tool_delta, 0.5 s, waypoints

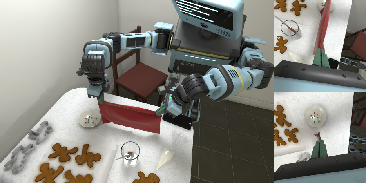R -147 541 481, 0 100 2, 22 -2 97, 2. L 115 538 419, -46 88 14, 24 -4 97, 2. Camera 722, 2 70 71, 100 -4 0

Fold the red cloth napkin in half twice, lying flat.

R501608502483500501501 L499606502487499493501
